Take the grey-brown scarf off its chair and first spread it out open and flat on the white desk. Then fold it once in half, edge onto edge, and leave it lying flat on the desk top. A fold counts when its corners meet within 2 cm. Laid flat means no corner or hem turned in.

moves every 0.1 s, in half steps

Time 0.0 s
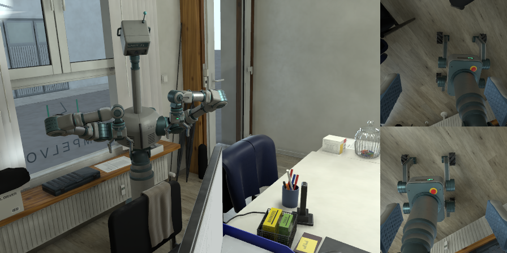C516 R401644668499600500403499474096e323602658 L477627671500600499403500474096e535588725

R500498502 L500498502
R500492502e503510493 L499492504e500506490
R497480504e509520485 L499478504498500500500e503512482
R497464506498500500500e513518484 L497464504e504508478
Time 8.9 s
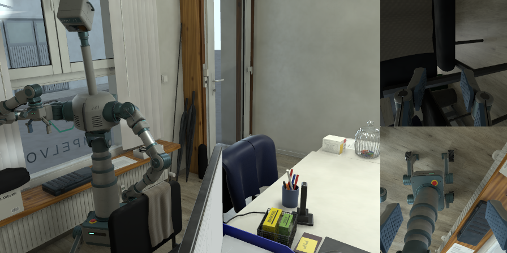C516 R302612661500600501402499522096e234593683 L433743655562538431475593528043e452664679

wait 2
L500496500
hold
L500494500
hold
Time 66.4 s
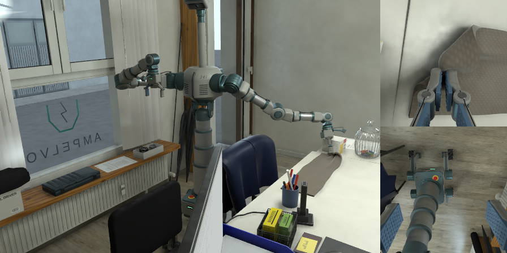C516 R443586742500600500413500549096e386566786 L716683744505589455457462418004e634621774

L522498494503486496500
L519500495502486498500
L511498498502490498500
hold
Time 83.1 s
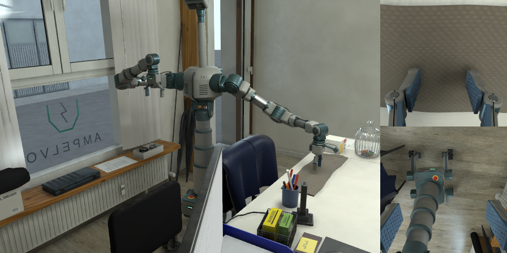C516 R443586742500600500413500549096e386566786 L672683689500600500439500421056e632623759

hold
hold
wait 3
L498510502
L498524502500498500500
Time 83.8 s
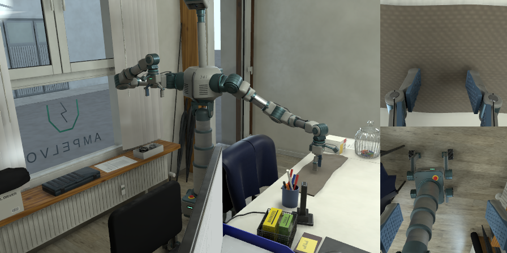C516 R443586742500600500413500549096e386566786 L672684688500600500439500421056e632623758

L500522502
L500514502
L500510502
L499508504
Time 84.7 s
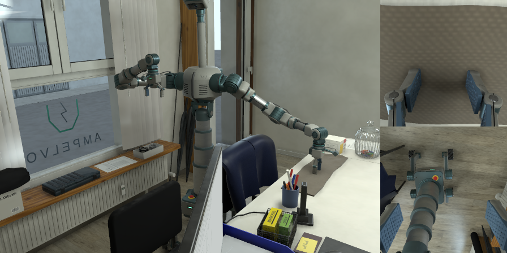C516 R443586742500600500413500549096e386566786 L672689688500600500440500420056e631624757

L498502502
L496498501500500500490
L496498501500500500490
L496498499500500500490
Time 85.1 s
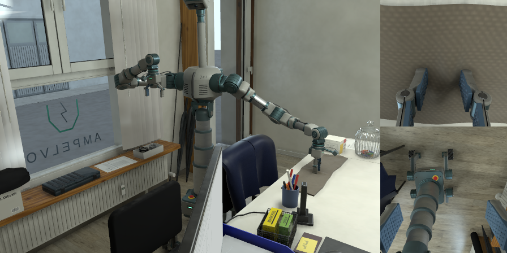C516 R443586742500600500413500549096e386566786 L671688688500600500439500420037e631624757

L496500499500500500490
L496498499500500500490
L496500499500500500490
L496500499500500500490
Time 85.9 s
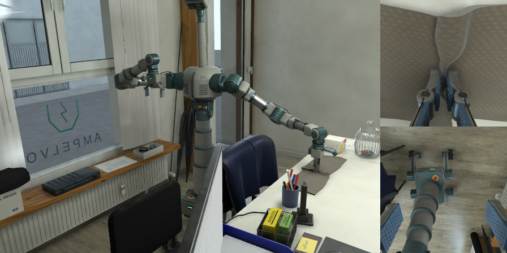C516 R443586742500600500413500549096e386566786 L670688686500600500439500421005e631624756

hold
L496494499
L496488499
L496480499500500500490
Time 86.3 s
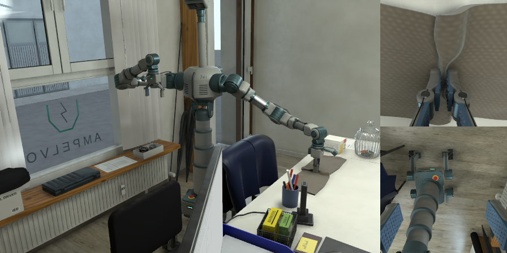C516 R443586742500600500413500549096e386566786 L670687685500600500439500421005e631624756

L496466499
L496456497
L495444495
L493438493e518474499
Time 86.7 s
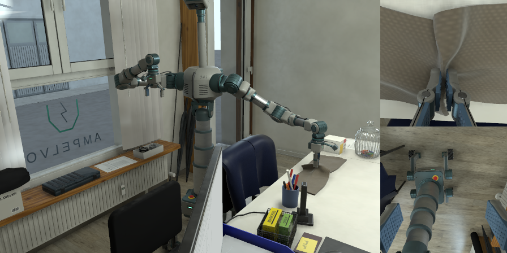C516 R443586742500600500413500549096e386566786 L669677684500600500439500421005e633622757

L493454495e516474499
Le507486497
hold
hold
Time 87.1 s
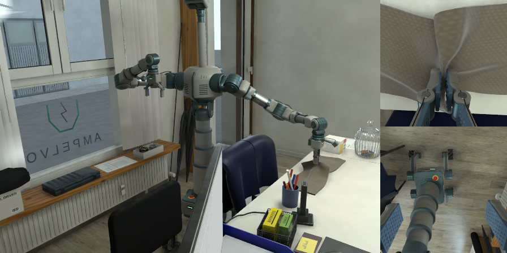C516 R443586742500600500413500549096e386566786 L668673683500600500439500421005e635618757

hold
L490466490
L480434478
L475422473
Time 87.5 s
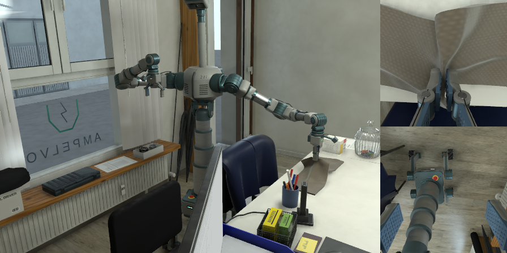C516 R443585742500600500413500549096e386566786 L665665680500600500439500421005e636616756

L477424473e519460477
L477424473e521452477
L477424473e521446477
L477424473e521436475
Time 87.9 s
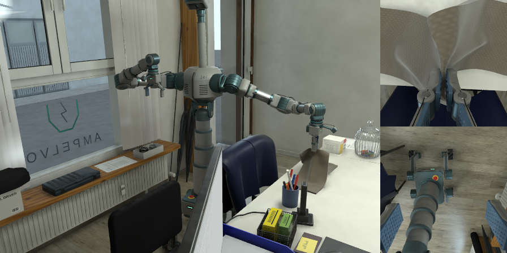C516 R443586742500600500413500549096e386566786 L660649674500600500439500421005e640607752

L479426474e517436475
L478432476e511446474
L479438480e505460474
L483440481500498500500e502462476
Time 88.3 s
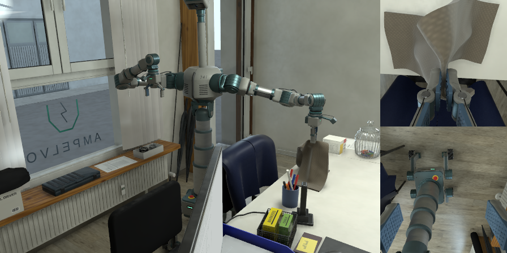C516 R443585742500600500413500549096e386566786 L656635668500600500439500421005e643595747

L485442483e502460476
L485444483e499468475
L483444483e499464475
L483444483
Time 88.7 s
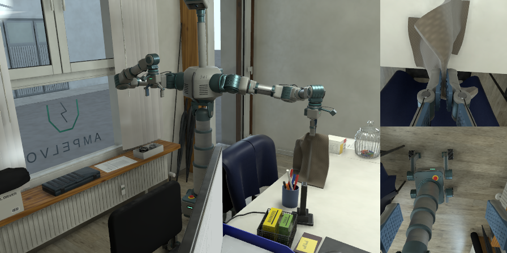C516 R443586742500600500413500549096e386566786 L653623663500600500440500420005e643588742

L483444483
L483442483
L485444483
L485444483
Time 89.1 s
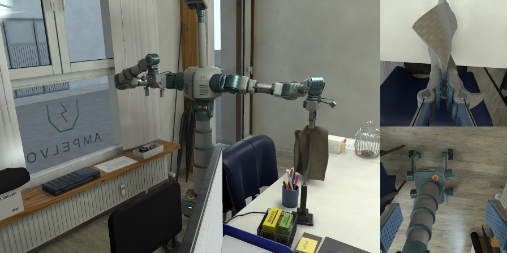C516 R443586742500600500413500549096e386566786 L649612659500600500440500420005e642582736

L485448485
L489466492
L496486499498500500500
L500496502
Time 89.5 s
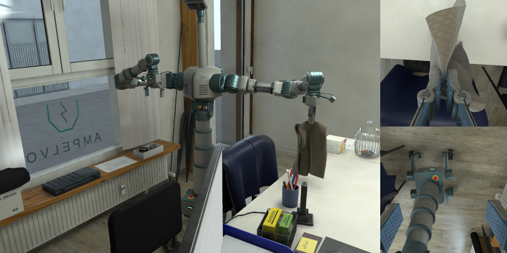C516 R443586742500600500413500549096e386566786 L648607657500600500440500420005e640579733

hold
hold
hold
hold
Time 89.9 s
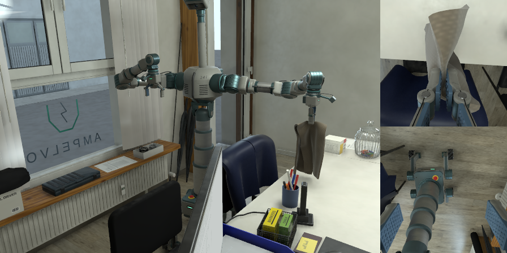C516 R443586742500600500413500549096e386566786 L648607657500600500440500420005e640579733

hold
hold
hold
hold
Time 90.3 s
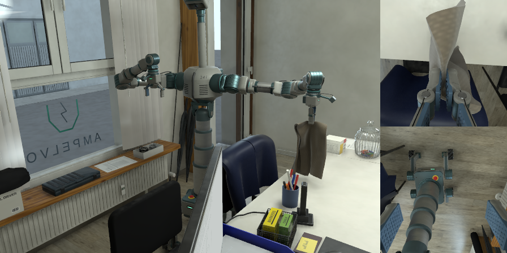C516 R443586742500600500413500549096e386566786 L648607657500600500440500420005e640579733

hold
hold
hold
hold
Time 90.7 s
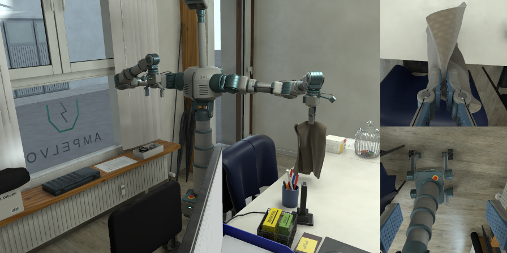C516 R443586742500600500413500549096e386566786 L648607657500600500440500420005e640579733

hold
hold
hold
hold
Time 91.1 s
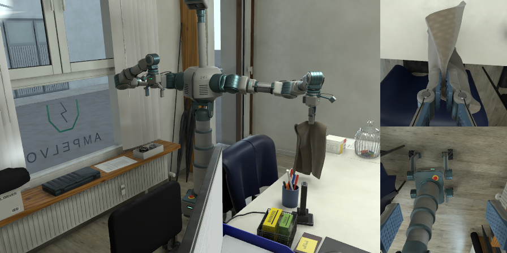C516 R443586742500600500413500549096e386566786 L648607657500600500440500420005e640580733

hold
hold
hold
hold
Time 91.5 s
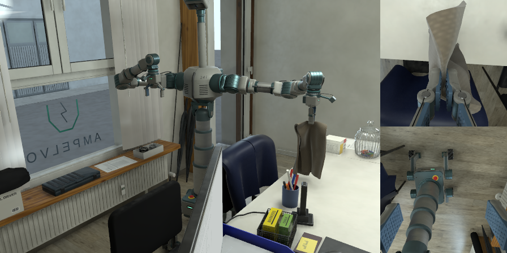C516 R443586742500600500413500549096e386566786 L648607657500600500440500420005e640580733

hold
hold
hold
hold
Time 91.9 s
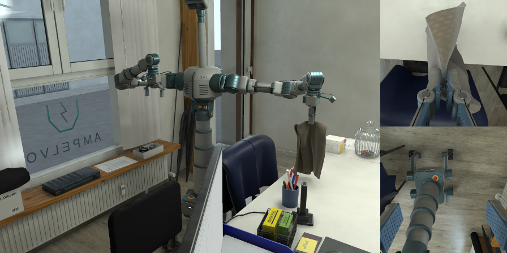C516 R443586742500600500413500549096e386566786 L648607657500600500440500420005e640580733

hold
hold
hold
hold
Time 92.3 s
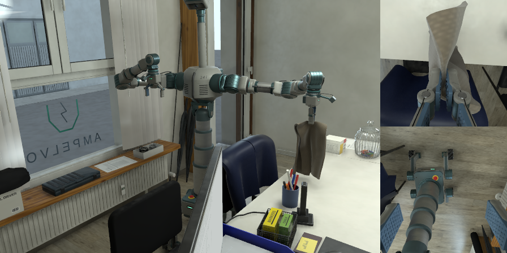C516 R443586742500600500413500549096e386566786 L648607657500600500440500420005e640579733

hold
hold
hold
hold
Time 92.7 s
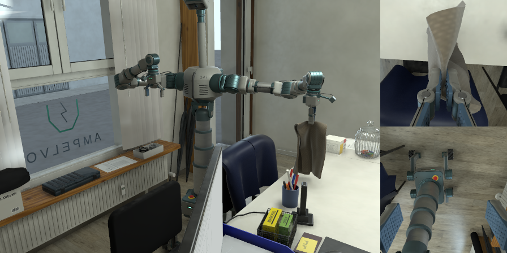C516 R443586742500600500413500549096e386566786 L648607657500600500440500420005e640579733

hold
hold
hold
hold
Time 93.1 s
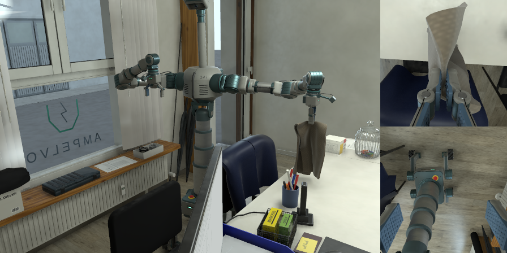C516 R443586742500600500413500549096e386566786 L648607657500600500440500420005e640579733

hold
hold
hold
hold
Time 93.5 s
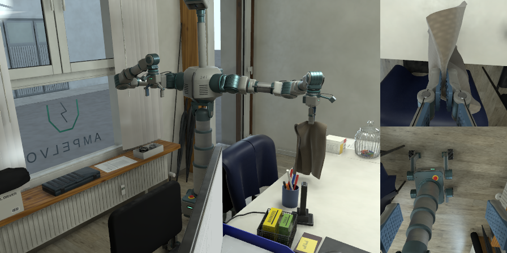C516 R443586742500600500413500549096e386566786 L648607657500600500440500420005e640579733

hold
hold
hold
hold
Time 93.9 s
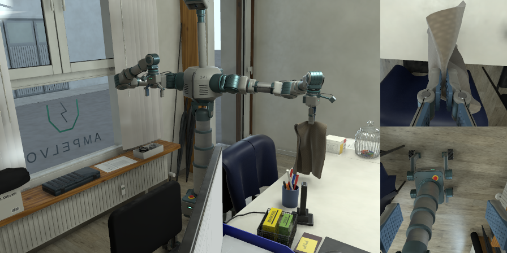C516 R443586742500600500413500549096e386566786 L648607657500600500440500420005e640579733

hold
hold
hold
hold
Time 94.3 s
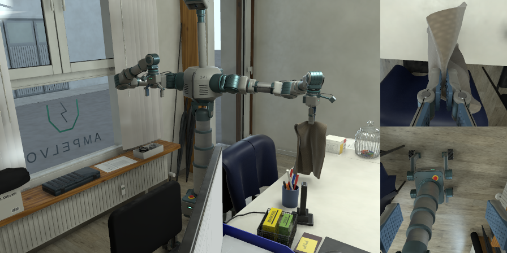C516 R443586742500600500413500549096e386566786 L648607657500600500440500420005e640579733

hold
L510514520498500502500
L522534535495500503500
L530542544e517520548
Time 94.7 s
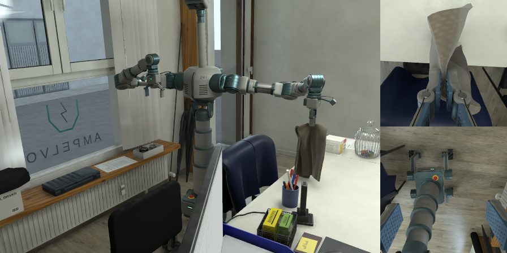C516 R443586742500600500413500549096e386566786 L651612661499600498439498420005e642582737

L530540544495500503500e517510548
L532534547495500503500e517504552
L534528547e514498554
L533526549495500503500
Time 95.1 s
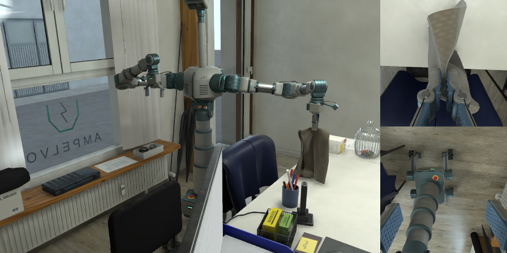C516 R443586742500600500413500549096e386566786 L658620671497600496439495421005e646584749

L533526549
L533526549497500504500
L534528547498500502500
L533530549496500501500
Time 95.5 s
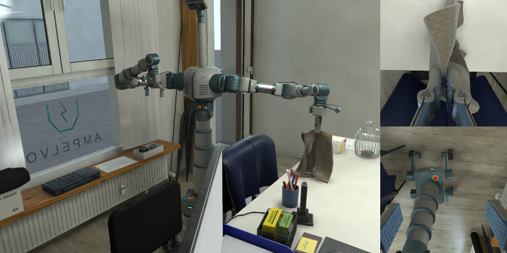C516 R443585742500600500413500549096e386566786 L666627681496600494439492421005e647586760

L533530549e498522540
L533528549496500501500
L534528547
L534532547498500502500
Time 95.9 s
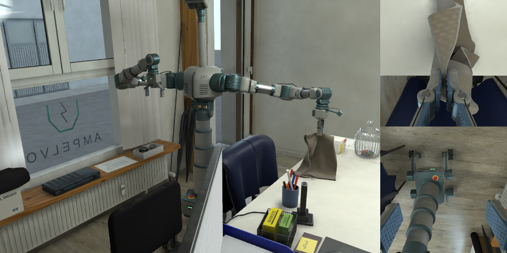C516 R443586742500600500413500549096e386566786 L674635691495600491439490421005e647590769

L532532545496500501500
L532532545494500501500
L532532547
L532534547496500501500
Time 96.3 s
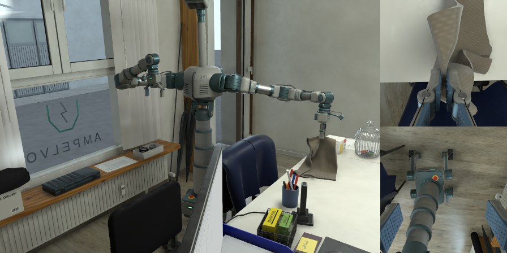C516 R443585742500600500413500549096e386566786 L681643700494599489439487422005e646593777

L530536544493500503500
L531536542493498503500e492524521
L530536544496498501500e490526519
L530536544493500503500
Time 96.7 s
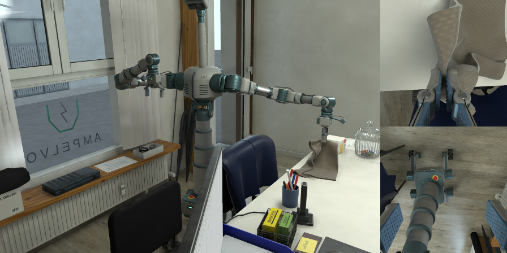C516 R443586742500600500413500549096e386566786 L688652709492598485440483422005e644598782

L529538542491500502500
L529540540491500504500
L527542540491500504500
L527542540491500504500
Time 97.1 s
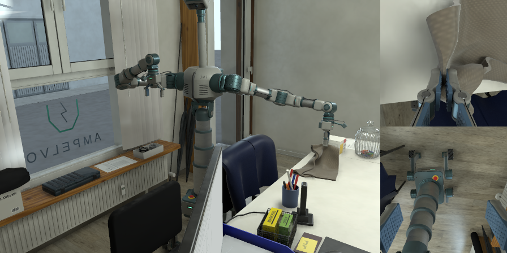C516 R443586742500600500413500549096e386566786 L694662717489597478441476423005e642602785

L525542539489500504500
L526544537489498506500
L526544537489498506500
L526544533486500508500
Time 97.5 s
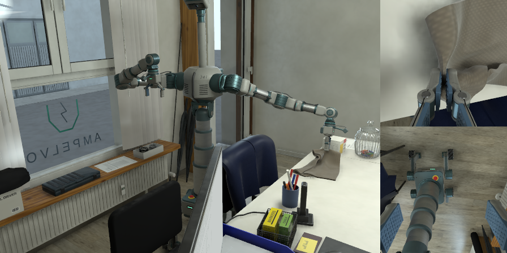C516 R443586742500600500413500549096e386566786 L700672725484594470442466425004e641607783

L524544533484500509500
L519542528489498506500
L516536523493498503500
L513530519496500501500
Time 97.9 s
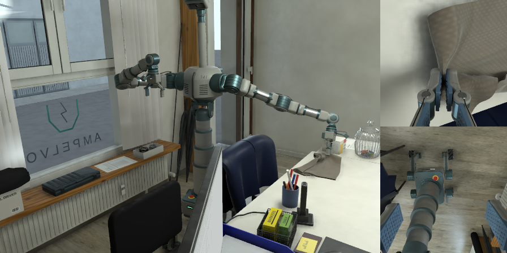C516 R443585742500600500413500549096e386566786 L705682731480590462445457428004e641609772

L506516511
hold
L497494504
hold
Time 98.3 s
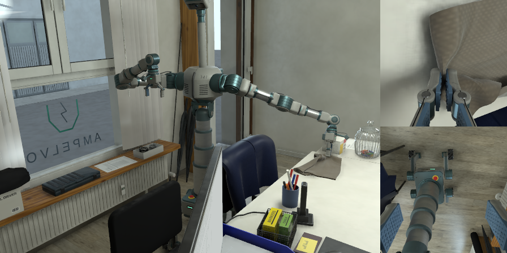C516 R443586742500600500413500549096e386566786 L705684731480590462444458428004e642607765

hold
hold
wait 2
L493494503
hold
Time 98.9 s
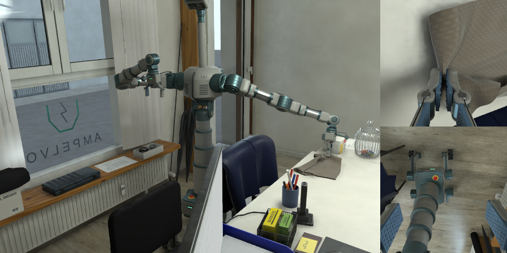C516 R443586742500600500413500549096e386566786 L705683731480591463444458428004e642607767

hold
hold
hold
L493480493502500498500
L487466485505500495500
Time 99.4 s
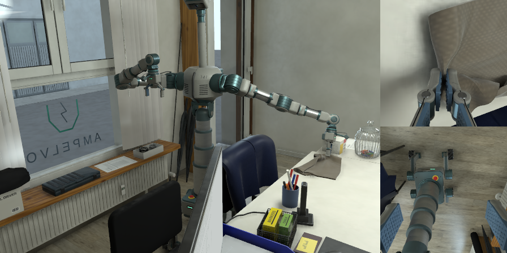C516 R443586741500600500413500549096e386566786 L705682730480591463444459428004e641608770

L483458484505500493500
L481452480506498491500
L477442469508498489500
L474436463510500488500
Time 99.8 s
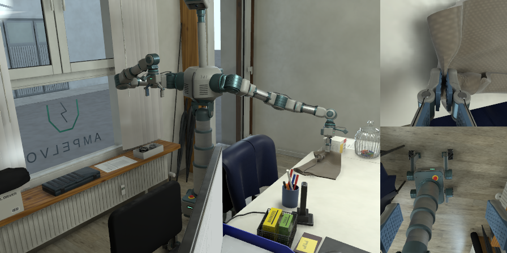C516 R443586742500600500413500549096e386566786 L701672725488594469442468425004e640608784

L471434458508502489500
L468434453508502491500
L465432447508502491500e510480492
L462430442508502491500
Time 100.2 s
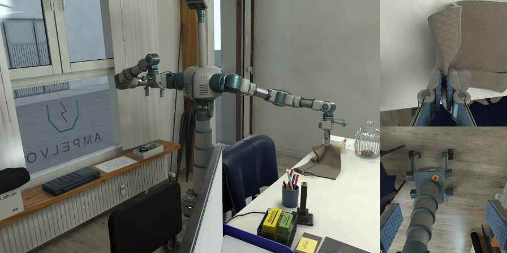C516 R443586742500600500413500549096e386566786 L694658714495597475439477424004e642603786

L462430440505504493500
L462432440505504493500
L461432440505504493500
L461434440505504493500
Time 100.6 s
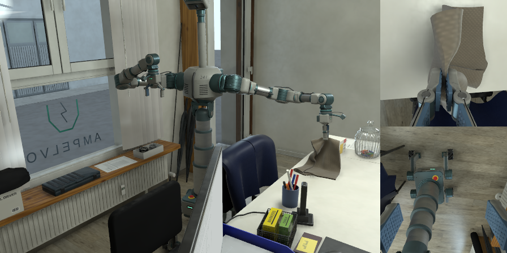C516 R443586742500600500413500549096e386566786 L686644701500598480436485424004e645597781

L461434438505506493500
L459438435505508493500e511472443
L458442433503510494500e508476436
L458442431501512494500e504478436
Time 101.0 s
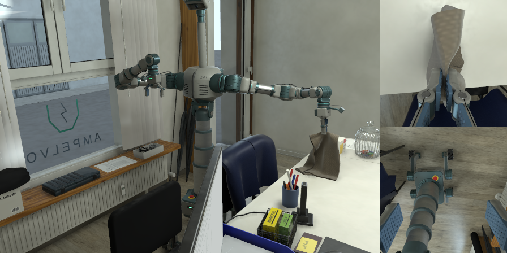C516 R443586742500600500413500549096e386566786 L677631686504598483432490427004e647591770

L458444431501514494500
L458444431501514494500
L458446431501516494500
L458448433501518494500
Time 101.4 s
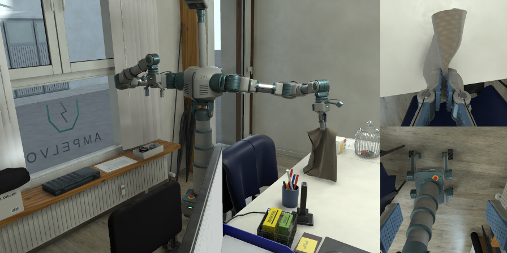C516 R443586742500600500413500549096e386566786 L668619670506598484424494435004e647584756

L462452440501520494500
L469458449499526496500
L473466458499530496500
L476470463499534496500e487492461
